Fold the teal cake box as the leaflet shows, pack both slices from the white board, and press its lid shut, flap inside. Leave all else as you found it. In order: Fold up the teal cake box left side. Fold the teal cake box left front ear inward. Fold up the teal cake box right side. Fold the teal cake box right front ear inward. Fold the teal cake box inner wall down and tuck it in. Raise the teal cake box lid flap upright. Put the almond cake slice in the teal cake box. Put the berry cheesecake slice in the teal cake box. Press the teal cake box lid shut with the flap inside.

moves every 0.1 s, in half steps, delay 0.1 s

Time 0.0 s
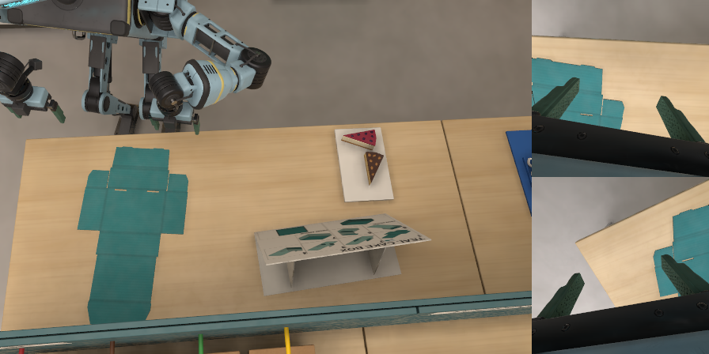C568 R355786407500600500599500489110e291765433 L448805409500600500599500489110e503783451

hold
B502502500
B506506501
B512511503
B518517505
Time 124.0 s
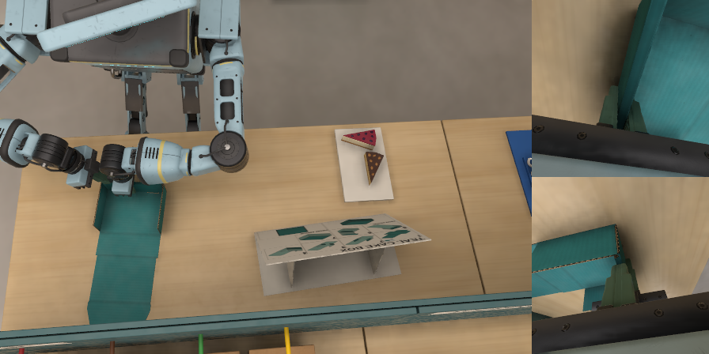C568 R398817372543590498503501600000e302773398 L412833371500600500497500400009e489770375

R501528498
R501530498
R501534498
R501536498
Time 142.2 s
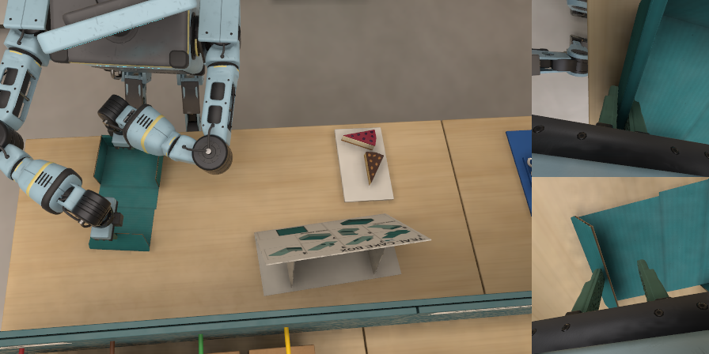C568 R405823336500600504503496600044e341766378 L407833409499600501497501400009e477776376

R501490469496500500496
R501496471496500500500
R502502474496500500496
R501510476
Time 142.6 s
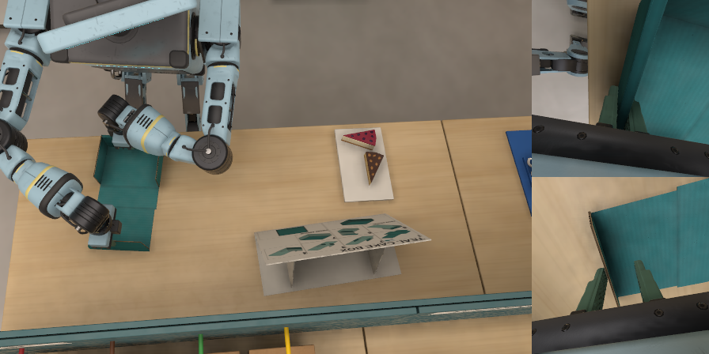C568 R405822330500600501503499600036e345765377 L407833409499600501497501400009e477776376

R499514477
R499518479
R501522485
R501522489
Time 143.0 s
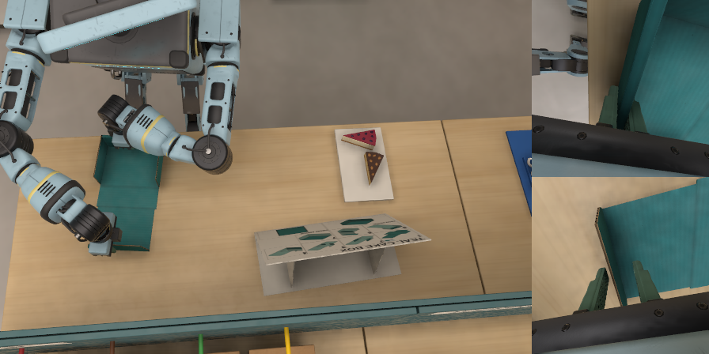C568 R405826326500600501503499600036e348767377 L407833409499600501497501400009e477776376

R499520493
R500512496
hold
hold
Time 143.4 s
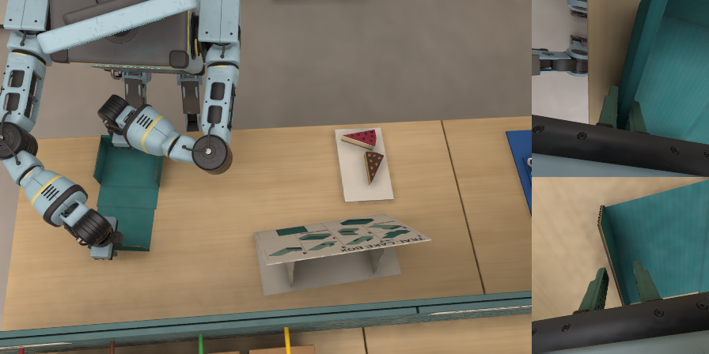C568 R405829325500600501503499600036e349768377 L407833409499600501497501400009e477776376

R500500500
R498500499500500500464
R499502497
hold
R501500498
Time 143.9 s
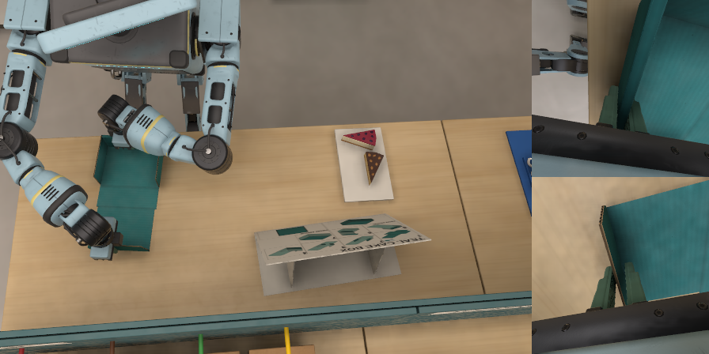C568 R405829324500600501503499600003e349768377 L407833409499600501497501400009e477776376

hold
hold
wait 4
R500494500
R500486500498500499500
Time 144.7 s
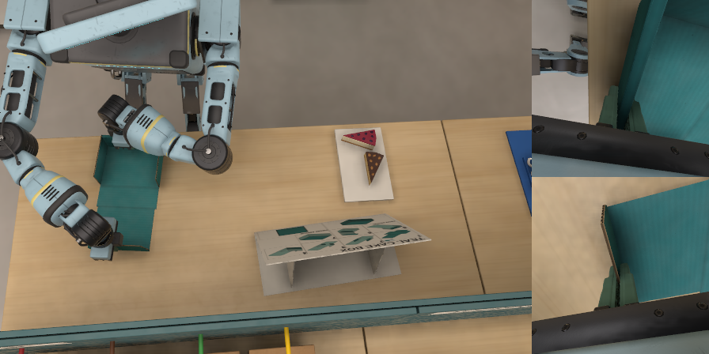C568 R405828324500600501503499600002e349768377 L407833409499600501497501400009e477776376

R499474502497500501500
R501466503496500500500
R501460507493500501500
R500454513491500500500e472470501
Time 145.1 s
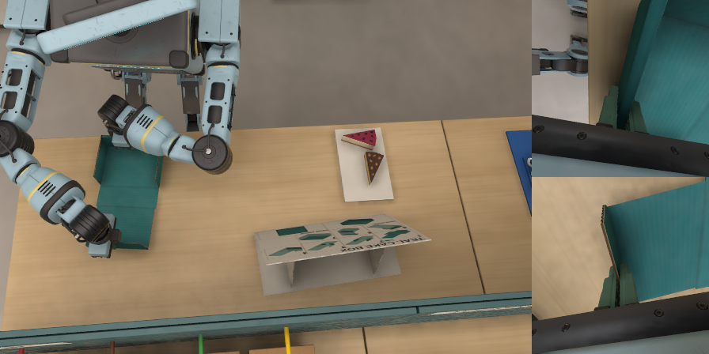C568 R405822325500600497503503600002e347765377 L407833409499600501497501400009e477776376

R499450520491500500500
R500448522488500501500
R500452525487498500500
R499454529486498502500 L501502498
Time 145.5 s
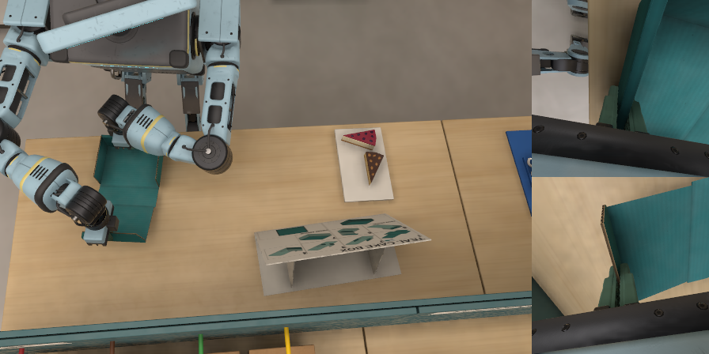C568 R405810329500599486503514599002e340758377 L407833409499600501497501400009e477776376

R499454531484500501500
R500452534481500501500
R501456537479500501500
R504458540479500501500
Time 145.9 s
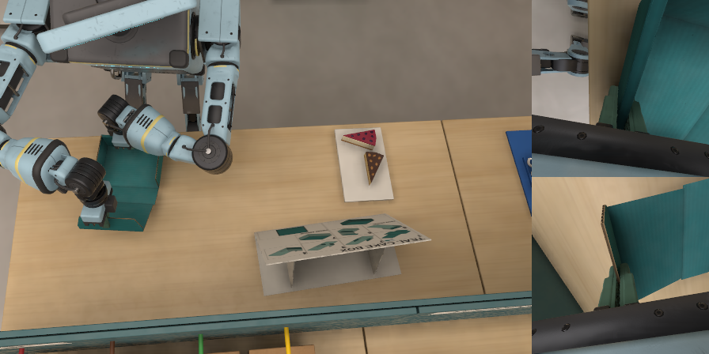C568 R405800336499596471503529596002e334753379 L407833410499600501496501400009e477776376

R503462542479498501500e483468507
R502464544479498501500e483472507
R499466545479500501500e486478506
R500470547479500501500
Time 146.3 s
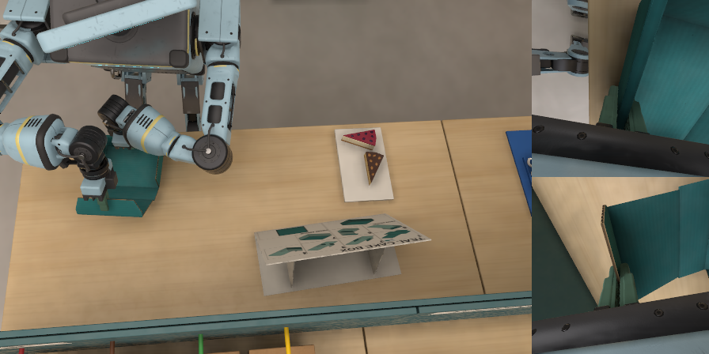C568 R406792345498589454503546589002e330747380 L407833409499600501497501400009e477776376

R499472549479498501500
R501478546482498500500
R501486537487498500500
R502492526491498500500
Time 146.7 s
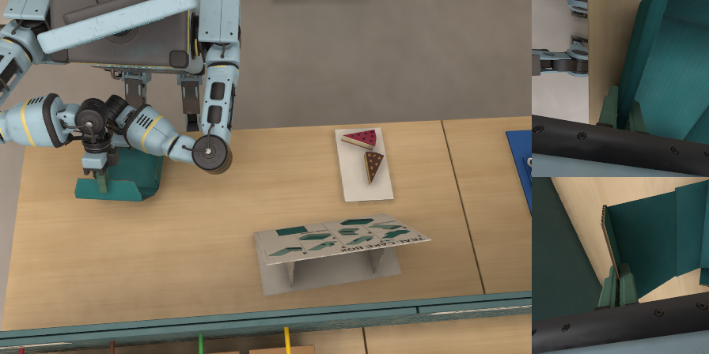C568 R406787355498581441503559581002e330744381 L407833409499600501496501400009e477776376

R502498514
hold
R500502500
hold
R501504498
R500506491507498499500
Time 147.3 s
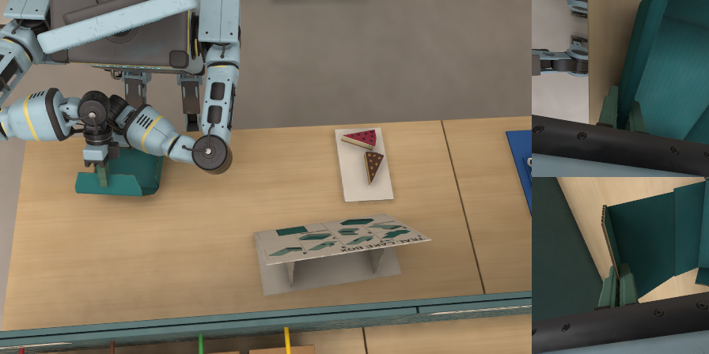C568 R406786357498579439503561579002e331743381 L407833409499600501496501400009e477776376

R499512479512498499500
R499520463516500499500
R498526452522500498500
R498534447525500500500
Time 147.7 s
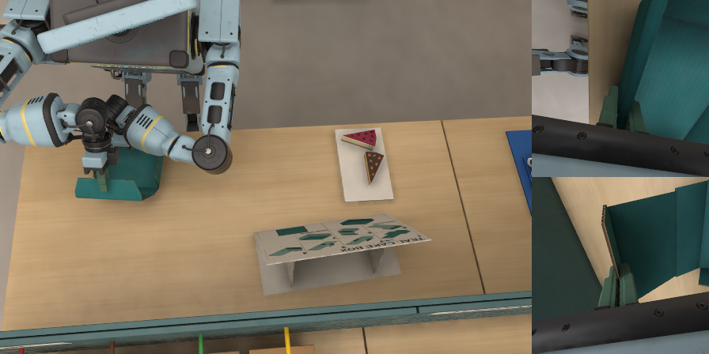C568 R406788351498584446503554584002e330746380 L407833409499600501496501400009e477776376

R497540444525500500500e506516497
R498544447525500500500
R499546450523500499500
R501548455522500500500
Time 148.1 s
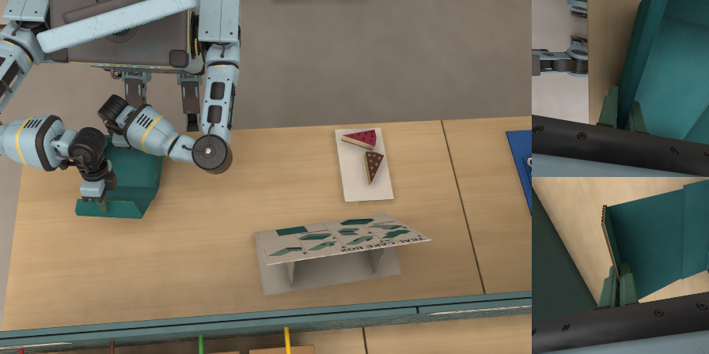C568 R405797340499593462503538593002e332751379 L407833409499600501496501400009e477776376

R499544463521500499500
R499538472516500499500
R501530480509500500540
R501518489504500500540
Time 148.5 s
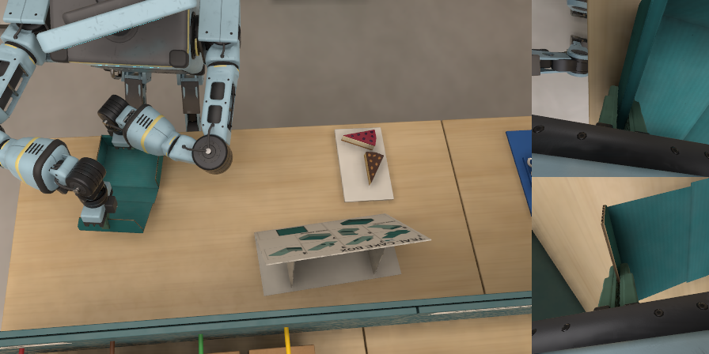C568 R405805332499597475503526597003e336755378 L407833409499600501496501400009e477776376

R501506494503500499540
R499500497500500500540
R500500500500500500540
R500500500500500500540
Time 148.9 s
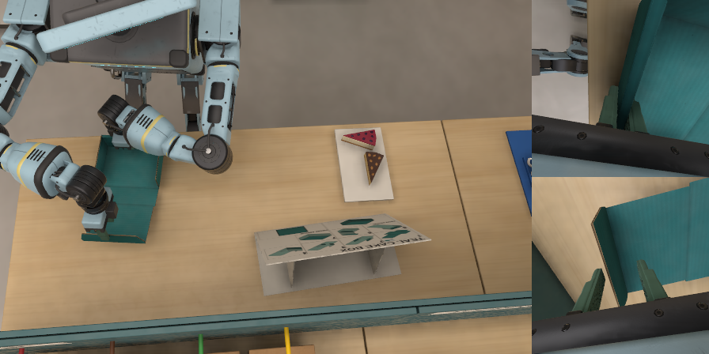C568 R405806332499597476503524597061e336756378 L407833409499600501496501400009e477776376

R501500498500500500540
R501500498500500500528
hold
hold
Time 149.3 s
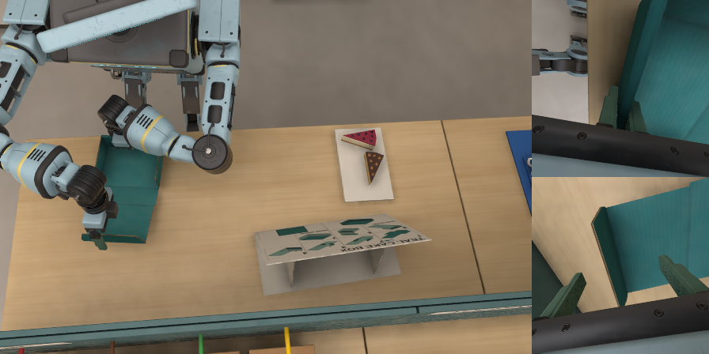C568 R406806331499597476503524597110e336756378 L407833409499600501497501400009e477776376

hold
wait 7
L500502500501500498531
hold
L500502500500500500500
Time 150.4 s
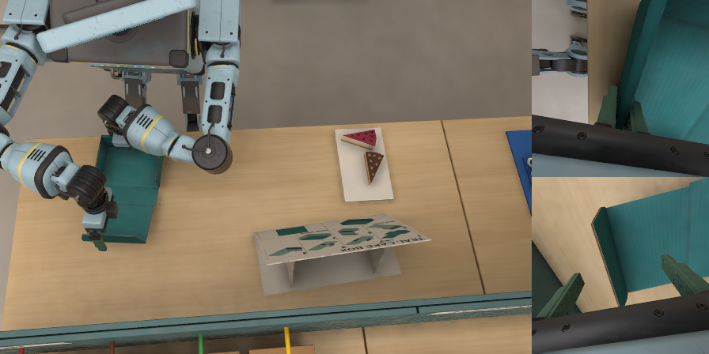C568 R406806331499597476503524597110e336756378 L408834409500600501497501400026e477776376

hold
hold
hold
L500488500
